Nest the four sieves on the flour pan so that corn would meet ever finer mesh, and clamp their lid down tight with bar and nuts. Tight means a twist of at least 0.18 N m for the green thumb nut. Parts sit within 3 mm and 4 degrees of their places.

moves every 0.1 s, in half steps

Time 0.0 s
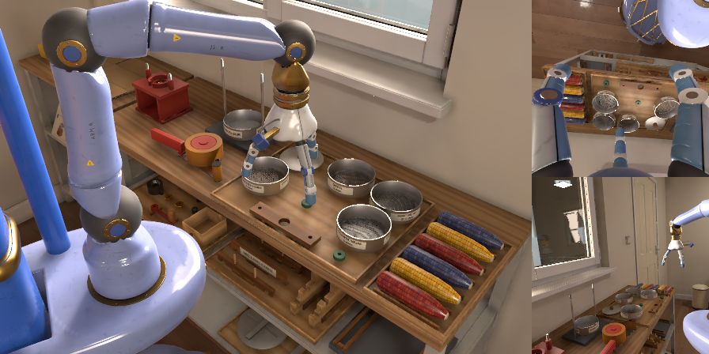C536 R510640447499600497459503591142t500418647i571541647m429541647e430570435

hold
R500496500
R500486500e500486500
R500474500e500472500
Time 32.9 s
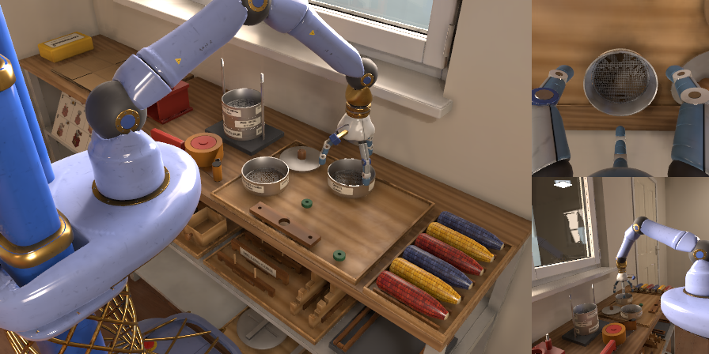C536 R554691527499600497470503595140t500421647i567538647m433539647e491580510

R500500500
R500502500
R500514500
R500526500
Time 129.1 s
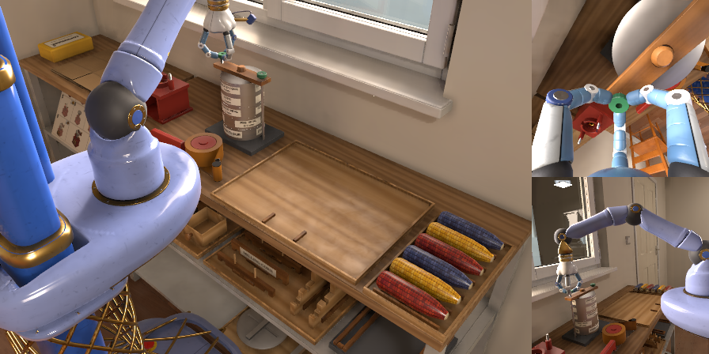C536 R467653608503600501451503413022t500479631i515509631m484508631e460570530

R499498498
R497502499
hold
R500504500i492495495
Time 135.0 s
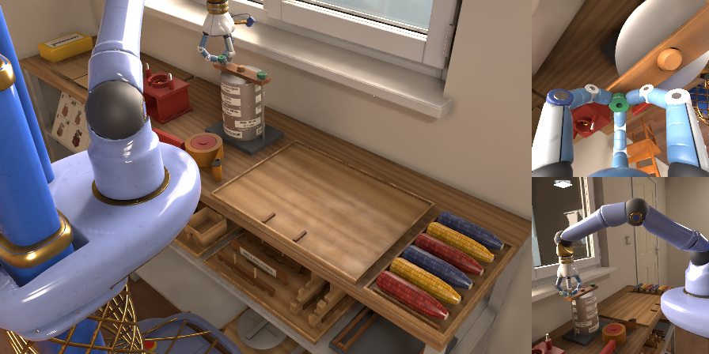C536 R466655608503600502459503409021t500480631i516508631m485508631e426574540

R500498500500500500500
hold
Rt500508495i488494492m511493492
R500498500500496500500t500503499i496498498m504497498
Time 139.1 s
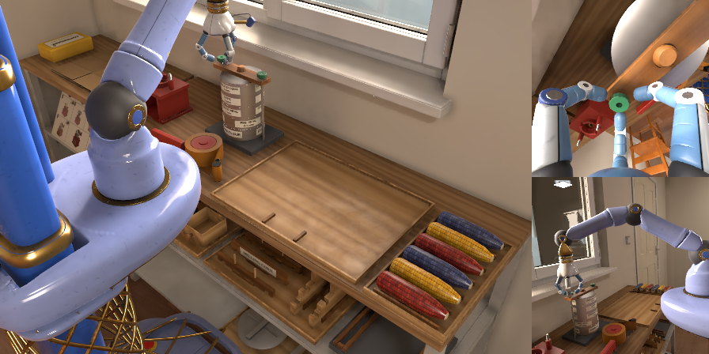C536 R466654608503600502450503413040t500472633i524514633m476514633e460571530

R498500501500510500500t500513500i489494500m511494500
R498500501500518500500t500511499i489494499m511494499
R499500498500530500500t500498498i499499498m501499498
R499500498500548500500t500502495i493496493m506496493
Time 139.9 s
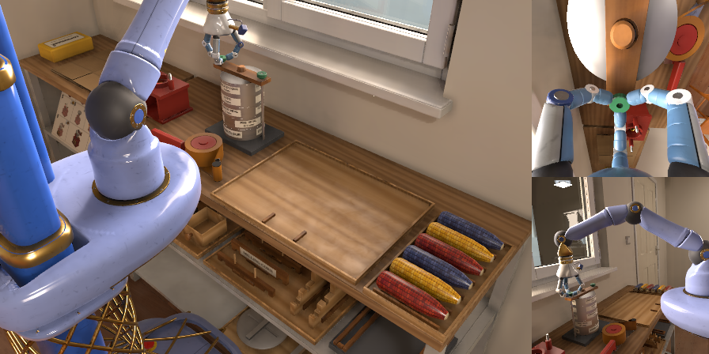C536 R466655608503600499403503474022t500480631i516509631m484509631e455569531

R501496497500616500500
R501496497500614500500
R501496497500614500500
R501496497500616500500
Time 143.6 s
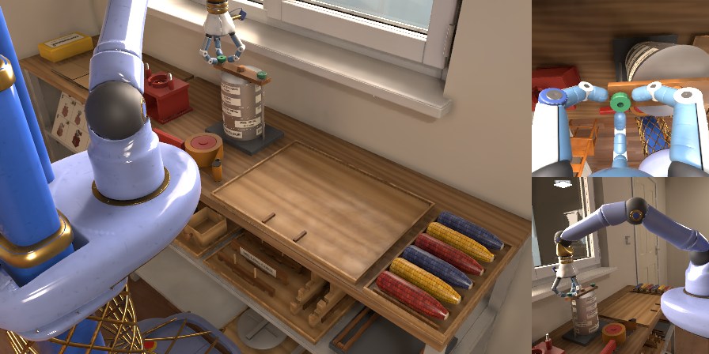C536 R466655609501600503535503406039t500472632i524513632m477513632e430572539

R502498499500386500500i500501501
R500498500500384500500
R500500500500384500500m500501500
R500498500500386500500
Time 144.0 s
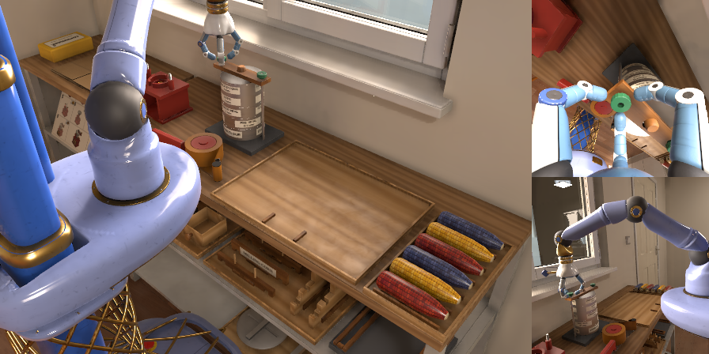C536 R466655609499600503595502469041t500471632i525514633m476514632e435570537

R500498500500386500500
R500500500500386500500
R500500500500384500500
R500498500500384500500
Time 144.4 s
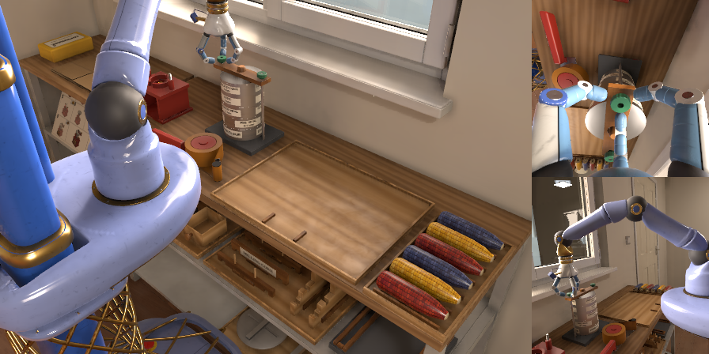C536 R466655609497600501584502554041t500471632i525514633m476514632e440568535

R499496498498386501500
R500498500497386499500
R500500500500386500500
R500500500500386500500
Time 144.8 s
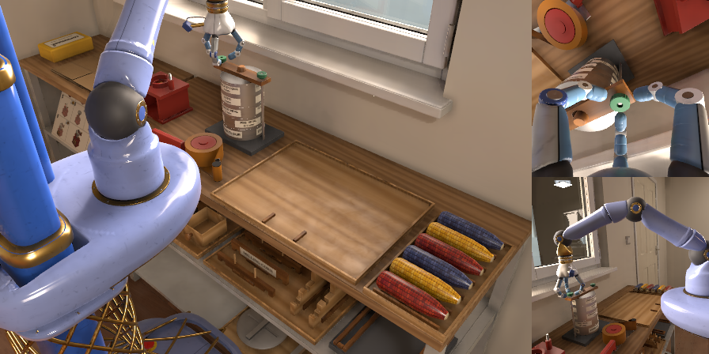C536 R465655609498600498511502599041t500471632i525514633m476514632e445568534

R500500500500386500500e515500497
R500500500500386500500
R499500498500384500500
R501500497500384500500
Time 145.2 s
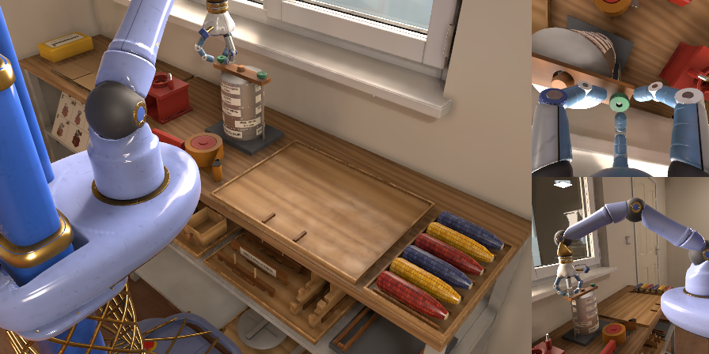C536 R465655609501600497430502571041t500471632i525514633m476514632e449568533

R500500500500386500500
R500498500499386498500
R500498500499384498500
R500498500500386500500
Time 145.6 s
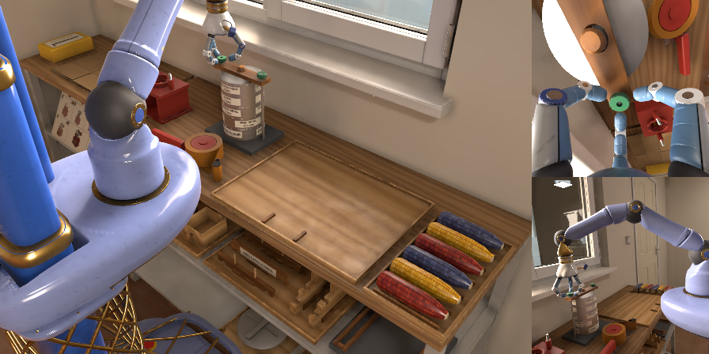C536 R466654608503600499400503491041t500471632i525514633m476514632e454569532

R500500500500386500500
R499500498500384500500
R499500498500392500500
R500500500500436500500
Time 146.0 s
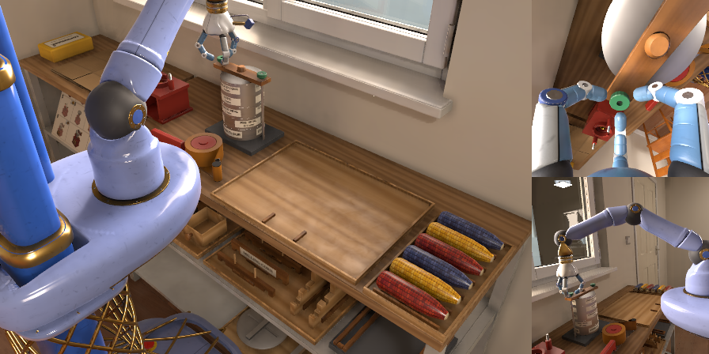C536 R466654608503600501443503418041t500471632i525514633m476514632e459570530

R500500500500480500500
hold
R500498500500500500500
hold
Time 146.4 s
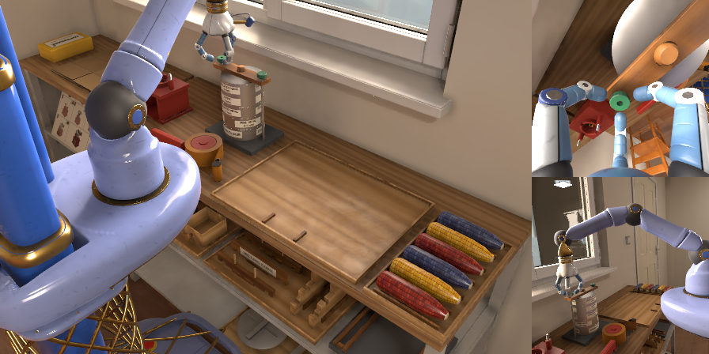C536 R466654609503600501451503413041t500471632i525514633m476514632e460571530

Rt500503500i498499500m502499500
R500500500500504500500t500509500i493496500m507496500
R501500502500510500500t500512500i490494500m510494500
R500500500500518500500t500510500i490494500m510494500
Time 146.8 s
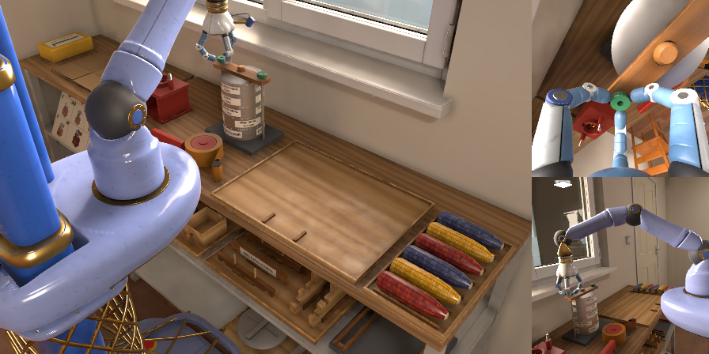C536 R466654609503600501449503414031t500477632i521512633m479512632e460571531

R502500499500530500500t500503500
R501500497500548500500t500500497i493496495m504497496
R499502498500564500500t500506493i487493489m510494490
R500502500500586500500t500511491i483491485m515491486
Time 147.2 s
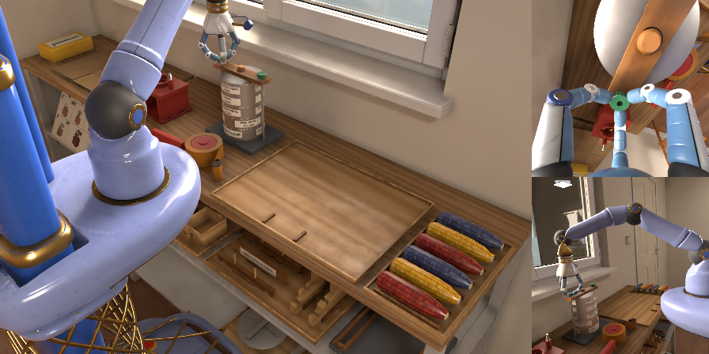C536 R466655608503600500421503438023t500479632i517509633m484509632e458570531

R501500502500606500500t500510493i484492488m514492489
R500498500500614500500t500510494m513492490
R500498500500616500500
R500498500500616500500
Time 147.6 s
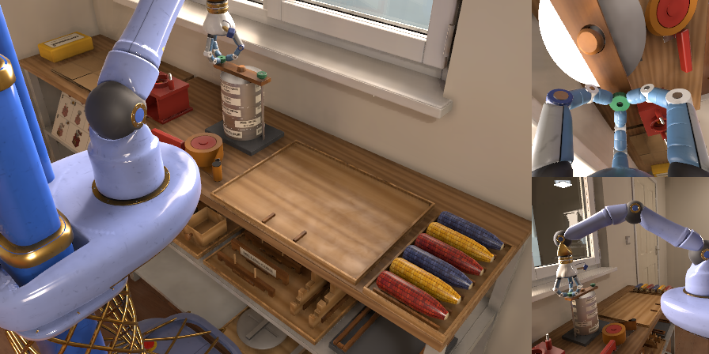C536 R466655609503600498400503507022t500480631i517508632m484509631e453569532

R501498497502616499500
R501498497502614499500
R499498498500614500500
R499498498500616500500
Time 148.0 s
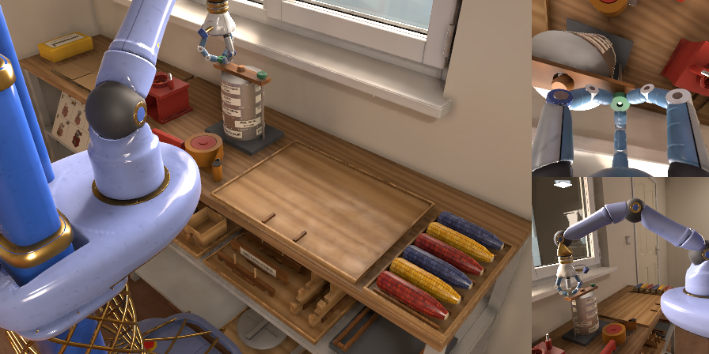C536 R466655609500600497452503588022t500480631i517509632m484509631e448568533

R499500498500616500500
R499500498500614500500
R499500498500614500500e470500506
R499500498500614500500e470500506
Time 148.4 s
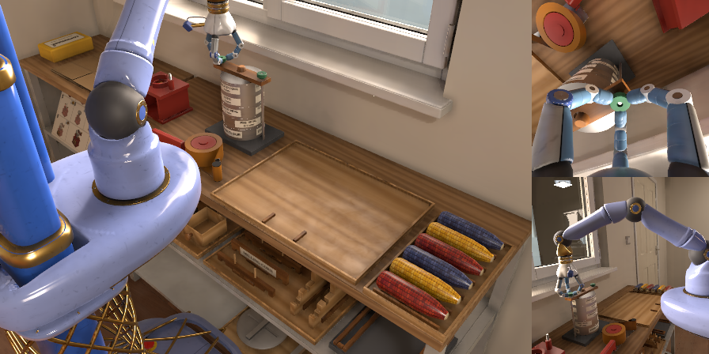C536 R466655609497600498538503593022t500480631i517509632m484509631e443568535

R497500499500616500500e475502505
R497500499500616500500e475504505
R497500499502614499500
R497500499502614499500m513491490
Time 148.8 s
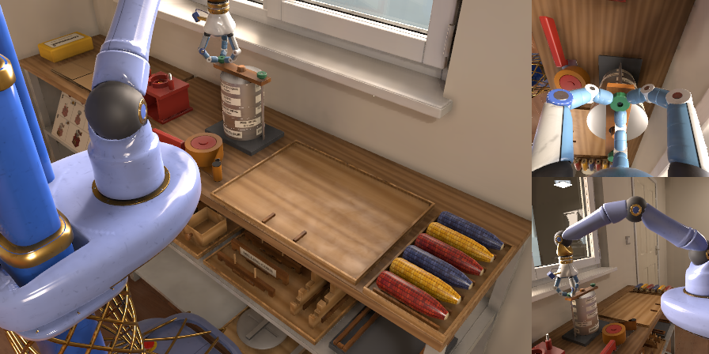C536 R466655609497600501596502529022t500480631i517509632m484509631e438569536

R497502499500616500500
R497502499500616500500
R496500501500614500500
R497502502500614500500
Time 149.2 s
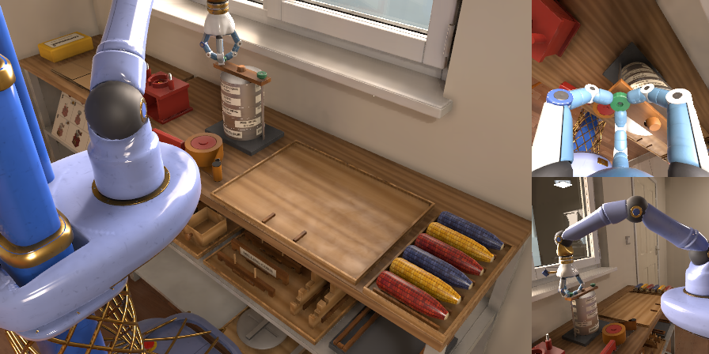C536 R466655609499600503588502453022t500480631i517509632m484509631e433570537

R497502502500614500500
R498502501500614500500
R498500501500614500500t500509495i484492488m512490490
R498500501500614500500
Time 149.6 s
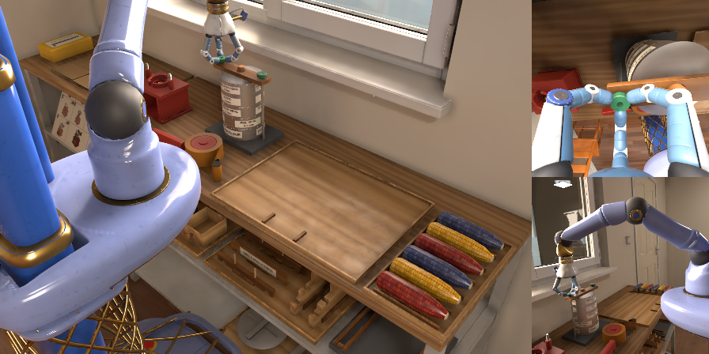C536 R466655609502600503509503400022t500480631i517509632m484509631e429573539

R498500501500606500500
R498500501500566500500
R500500500500522500500
hold
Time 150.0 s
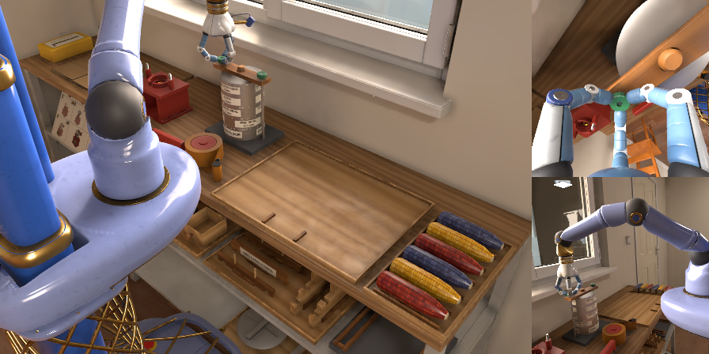C536 R466655609503600502458503409022t500480631i517508632m484509631e426574540

Rt500508495i486493489m510491492
Rt500504498i491496494m506494496
R500500500500496500500t500502499i497498498m502498499
R501502502500490500500t500499500i501500500m500501500
R501502502500482500500t500499500i501500500m499501500
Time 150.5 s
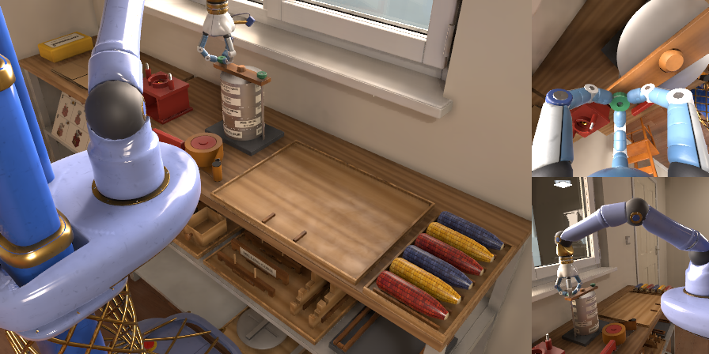C536 R466655609503600502462503408024t500479631i518509632m483509632e426574540

R501500502500470500500t500498500i501501500m499501500
R501500502500454500500t500497500i502501500m498501500
R500500500500436500500t500494500i505503500m495503500
R500500500500412500500t500495501i507504500m493505501e509496496
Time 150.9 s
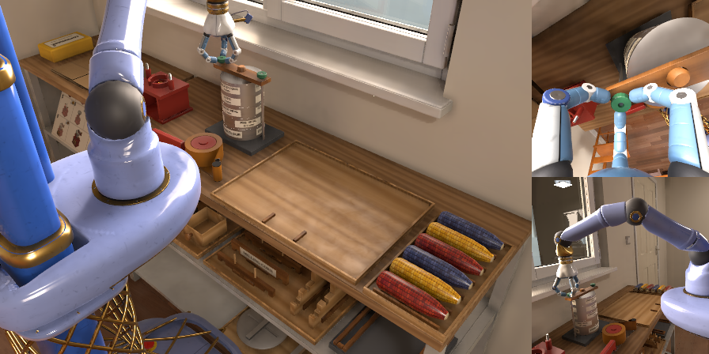C536 R466655609502600503496503400031t500475631i521511632m481511632e428573539

R500500500500394500500i505503500m495504501
R500500500499386498500i502502500m497502501
R502500499499386498500
R499498498500386500500t500499500
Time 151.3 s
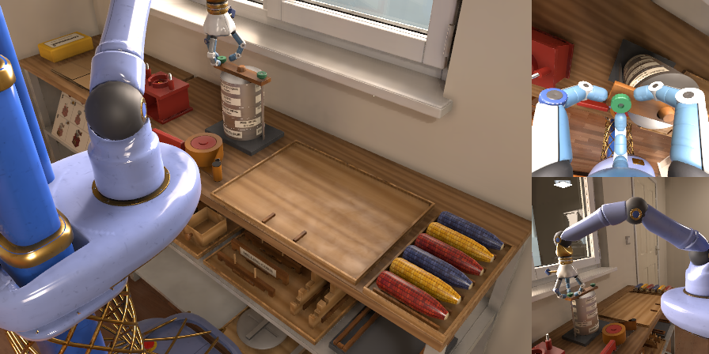C536 R466655609500600503564502423041t500472632i525514632m476514633e432572538

R500498500500386500500
R502500499500386500500
R500500500498386501500
R500500500498384501500
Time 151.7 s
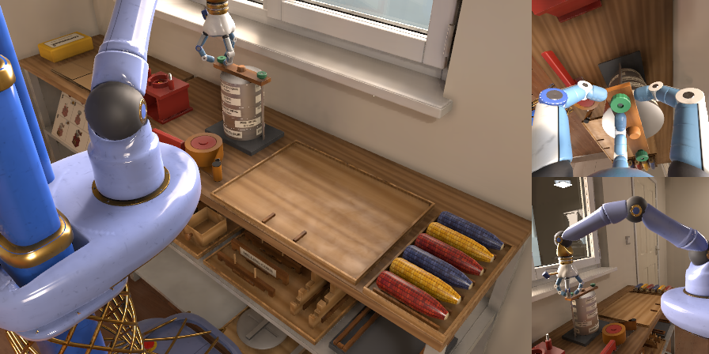C536 R466655610498600501599502512041t500471632i525514632m476514633e437570536

R502500499500384500500
R501500497500386500500
R499500498500386500500
R500500500500384500500
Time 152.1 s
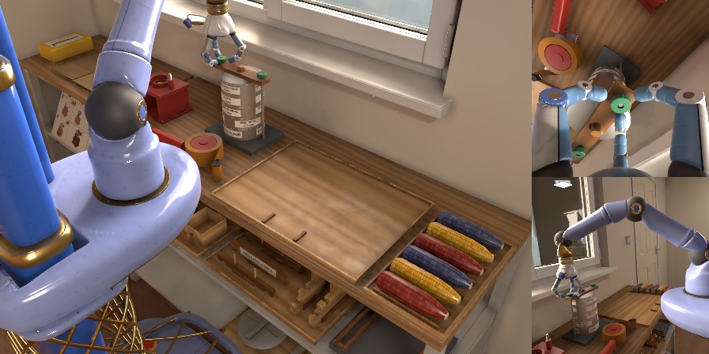C536 R466655609498600499562502578041t500471632i525514632m476514633e442568535

R500498500498384501500
R500498500498386501500
R500500500500386500500
R500500500500384500500
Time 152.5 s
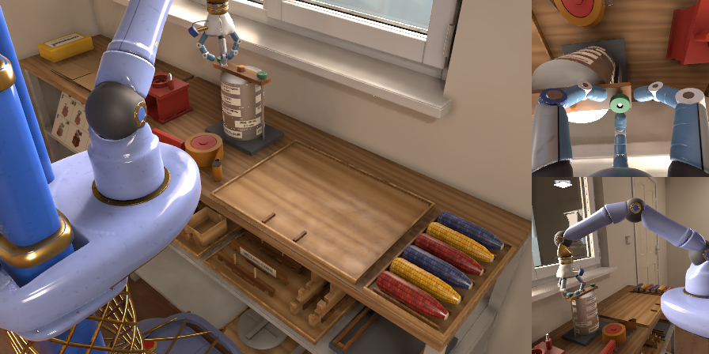C536 R465655609499600497467502595041t500471632i525514632m476514633e448568533

R500500500500386500500e515502497
R500500500500386500500
R500500500500384500500
R500500500500384500500
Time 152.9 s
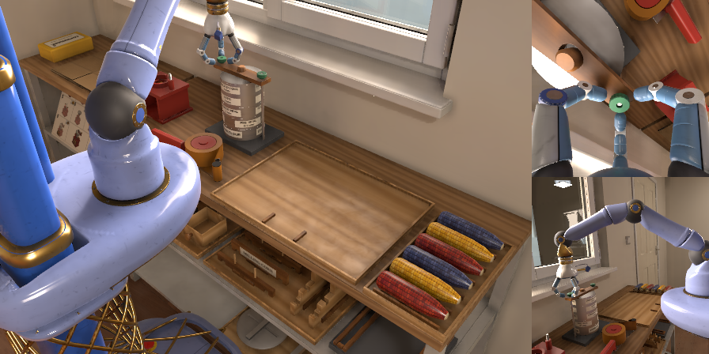C536 R465655609502600498410502544041t500471632i525514632m476514633e452569532

R500500500500386500500
R500500500500386500500
R500500500500386500500
R500500500500386500500
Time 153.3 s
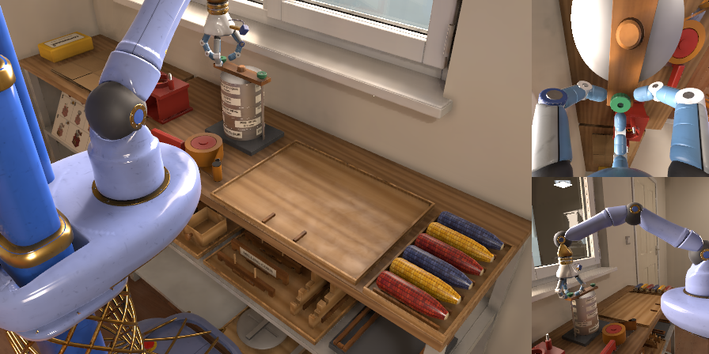C536 R466656609503600500414502449041t500471632i525514632m476514633e457571531

R499500498500392500500
R500500500502434499500
R500500500502478499500
hold
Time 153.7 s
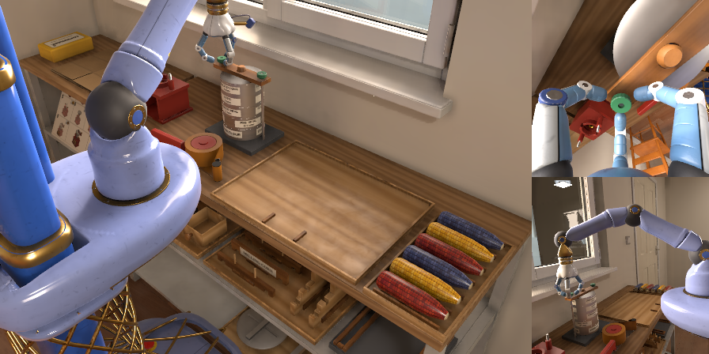C536 R466656609503600502451503413041t500471632i525514632m476514633e460571531

hold
R500498500500506500500t500503500i498499500m502499500
R499498498500510500500t500509500i493496500m507496500
R499500498500518500500t500512500i490494500m510494500
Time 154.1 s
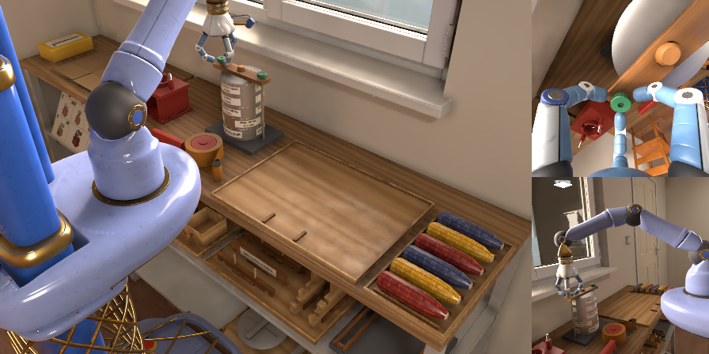C536 R466655609503600502448503415036t500475632i523513632m477513633e460571531

R502500499500530500500t500510500i490494500m511494500
R502500499500548500500t500499500i495497500m505497499
R499500498500564500500t500500497i495497495m504497495
R500502500500586500500t500506494i488493490m510494490
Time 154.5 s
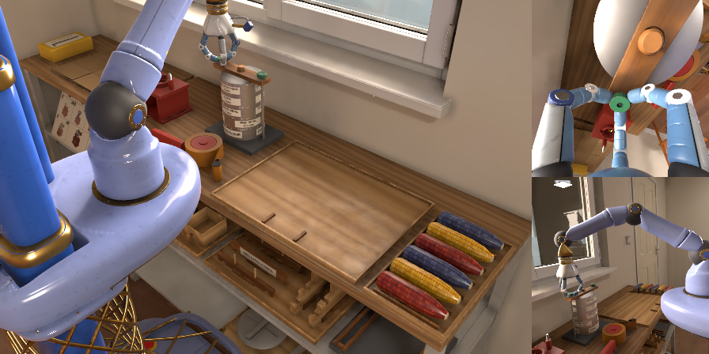C536 R466656608504600500422503438024t500479632i517509633m484509633e458570531

R501500502501606502500t500511492i485492487m515492487
R500498500501614502500t500510494i486493489m514493490
R502498499500616500500m513493491
R502496499500614500500
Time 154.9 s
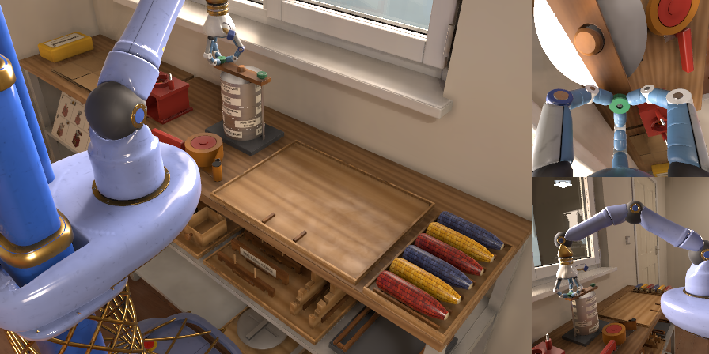C536 R466656609502600499400503507021t500480630i516509631m485508631e453569532

R501496497500614500500i487492491
R501496497500616500500
R499496498500616500500
R499496498500614500500
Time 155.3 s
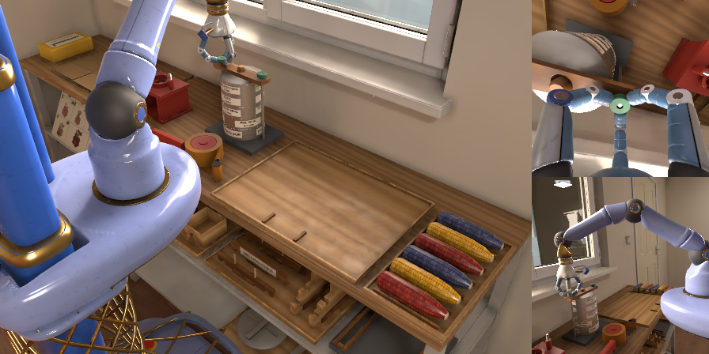C536 R466656609500600497452503588021t500480630i516509631m484509631e448569533

R499496498500614500500
R499496498501616502500
R498496497501616502500
R498496497500614500500
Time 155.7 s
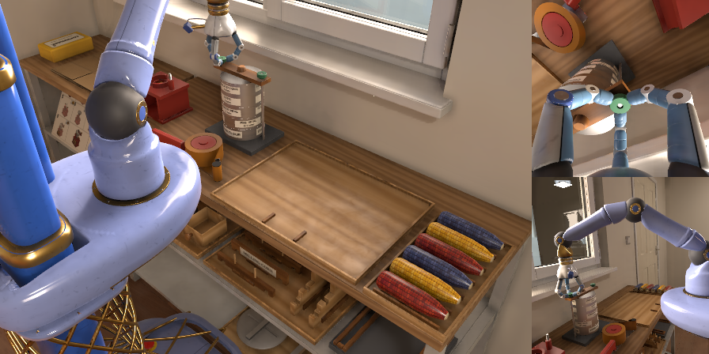C536 R466656609497600498528502596021t500481630i517509631m485509631e444569535

R497496499500614500500e468502507
R497496499500616500500t500508495i486492490m513491490
R497496499500616500500
R497496499502616499500
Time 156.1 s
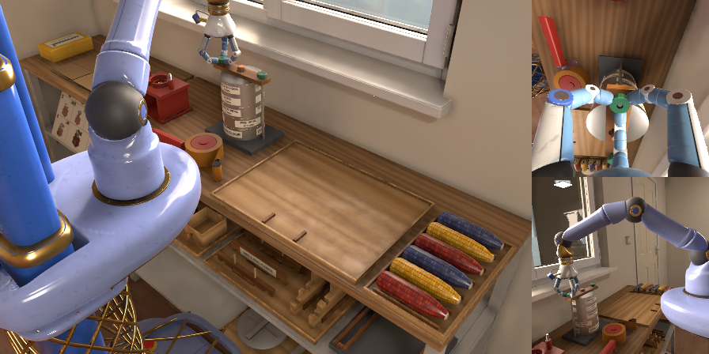C536 R466656609497600501596503529021t500481631i516509631m484508631e438570536

R497496499502614499500
R497496499500614500500
R497496502500616500500
R498496501500616500500
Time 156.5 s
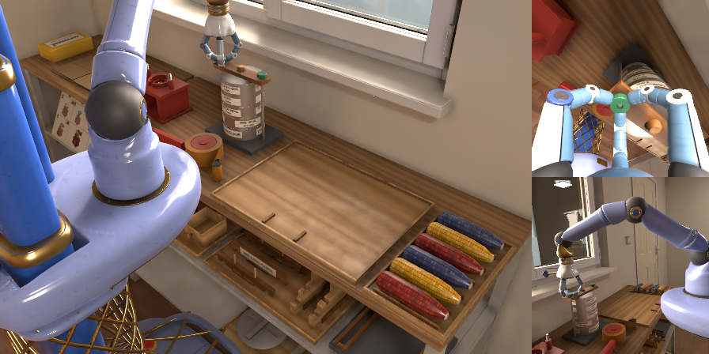C536 R466656609499600503583503444021t500481630i516509631m484508631e433571538

R498496501500614500500
R498496501500614500500
R498496501500616500500
R498496501499616498500
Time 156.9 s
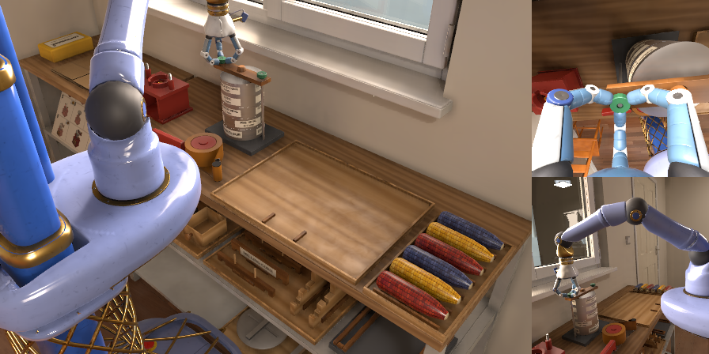C536 R466656609501600503508503400021t500481631i516509631m484508631e429573539

R498496501499606498500
R499496503500566500500
hold
hold
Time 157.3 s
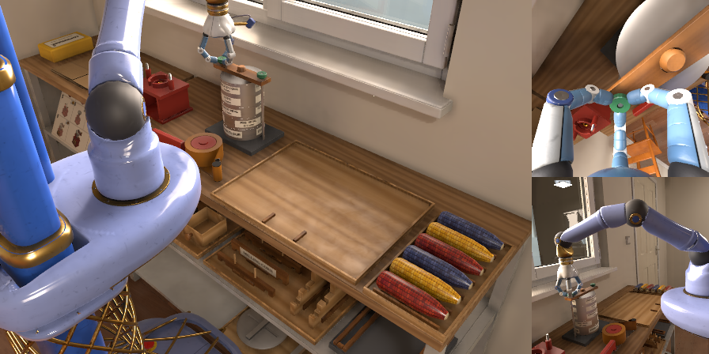C536 R466656609503600502458503409021t500481631i517509631m484508631e426575540

Ri487491489
R500500500500500500500
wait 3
R500500500500500500500
hold
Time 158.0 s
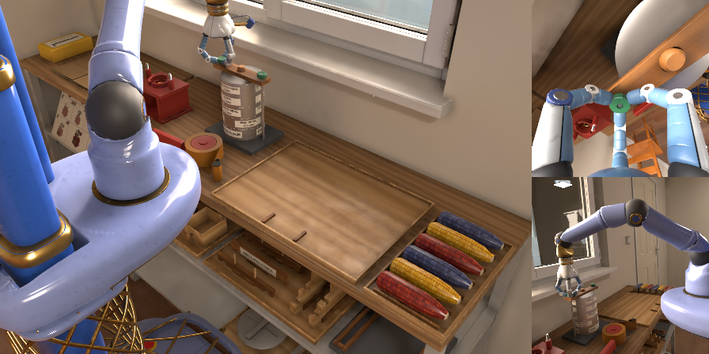C536 R466656609503600502457503410021t500480630i517508631m485508631e426575540

Rm512491491
hold
Ri487492491m511492492
R500498500500496500500t500504498i494496496m506496496
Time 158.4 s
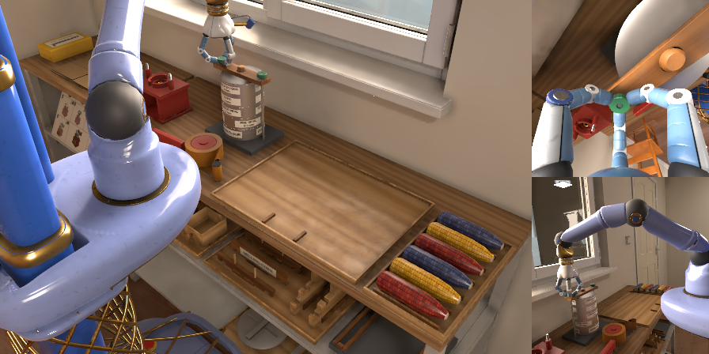C536 R466656608503600502457503410021t500480630i517508631m484508631e426575540

R501494502500492500500t500499500i499500500m501500500
R501494502499484498500i501500500m500501500
R501496502499474498500t500498500i501500500m499501500
R500498500500460500500t500498500i501500499m499501499
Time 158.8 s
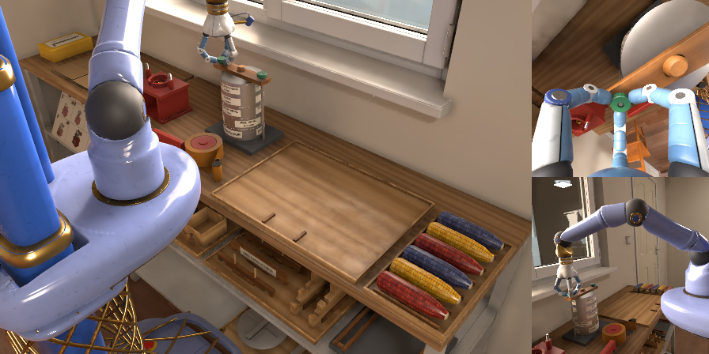C536 R466656609503600502473503404026t500478631i519511632m482509632e427574540

R500498500500442500500t500497500i502500499m498501499
R502498499500422500500t500495501i506503500m493504500
R500500500500400500500t500495501i507504500m493505501
R499500498500388500500t500496501i505503501
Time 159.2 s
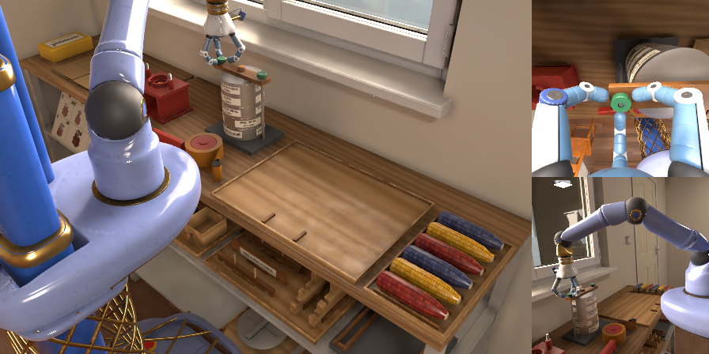C536 R466656609501600503538503407039t500473632i524513632m476513632e430572539

R502500499500386500500t500498501i502501501m498502501
R502498499500386500500i500500501
R500498500500386500500
R500498500500384500500
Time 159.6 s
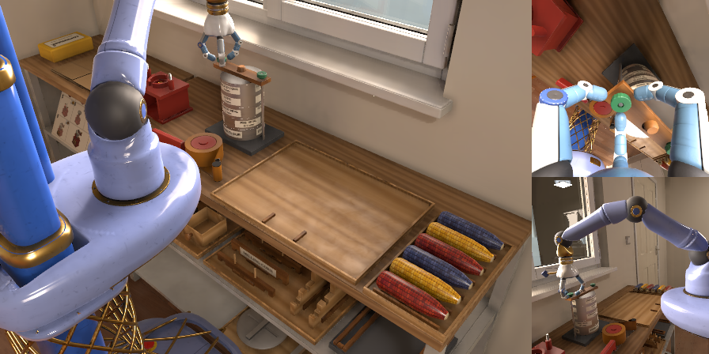C536 R466655609498600503596502471041t500472633i525514633m475514633e435570537

R500498500500384500500
R500500500500384500500
R500500500499386498500
R500500500499386498500
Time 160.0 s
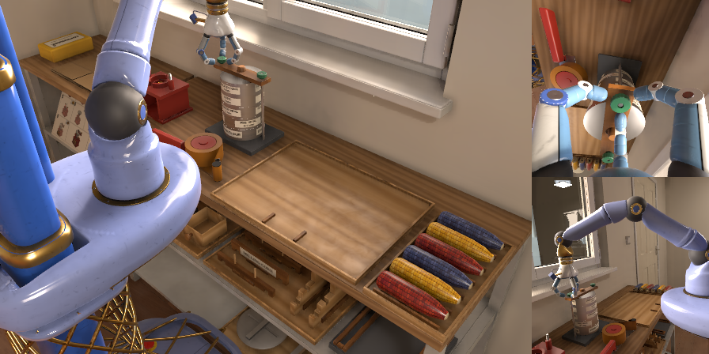C536 R466656609498600501588502547041t500472633i525514633m475514633e440569535

R500500500498384501500
R499498498498384501500
R499498498500386500500e515498494
R499498498500386500500e517500496
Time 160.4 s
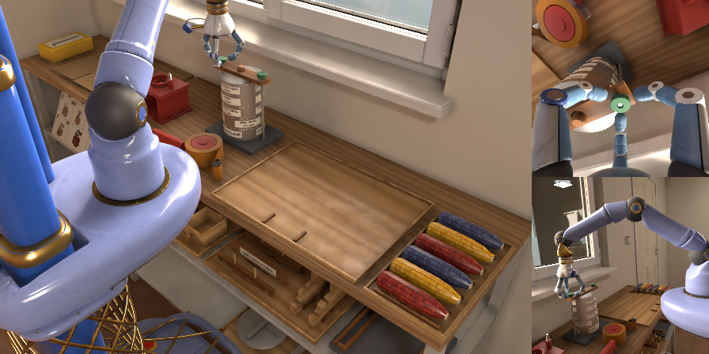C536 R465655609498600498508502600041t500472633i525514633m475514633e445568534

R500500500500384500500e521502495
R503500501500386500500e522502497
R502500499500386500500e524502496
R500500500500384500500e524502496
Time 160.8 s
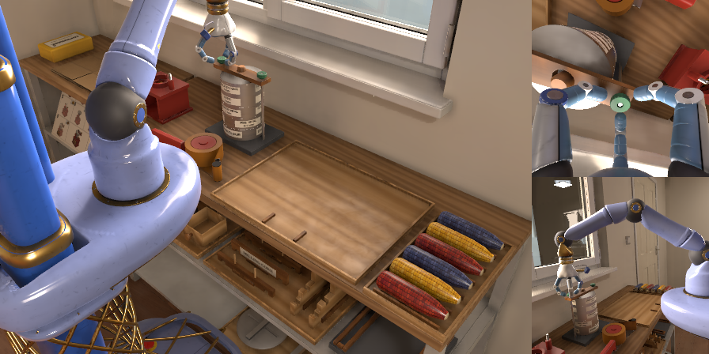C536 R466655609501600498428502569041t500472633i525514633m475514633e450568533

R500500500499384498500
R500498500499384498500
R500498500500386500500
R500500500500416500500
